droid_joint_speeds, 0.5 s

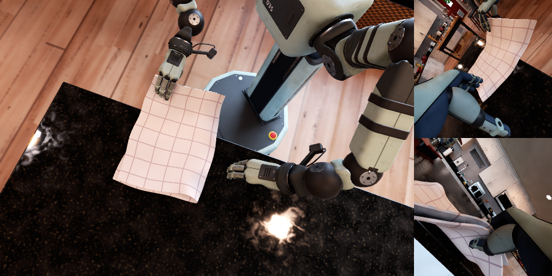R joints 97 30 74 120 11 45 -77, 503 72 995, 46 34 -82, 57 59 57, 3, tips 13 27 105, 18 44 106, 3 43 105, -10 40 101. L joints 161 18 -47 111 -50 -34 -62, 413 369 1042, 1 0 -100, -71 71 -1, 81, tips 13 10 103, 17 -89 104, 3 -89 105, -10 -90 102. Torso joints 712. Camera 664 410 1765, -25 -22 -94, -89 44 13

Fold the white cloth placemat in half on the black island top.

[0.40, -0.52, 0.21, -0.70, 1.08, -0.89, 0.70, 1.00, 0.000, 0.000, 0.000, 0.000, 0.000, 0.000, 0.000, 0.000, 0.000, 0.000, 0.000, 0.000, 0.01, 0.00, 0.00, 0.00, 0.00, -0.01, 0.01, 0.01, 0.000, 0.000, 0.000, 0.000, 0.000, 0.000, 0.000, 0.000, 0.000, 0.000, 0.000, 0.000, -0.003]
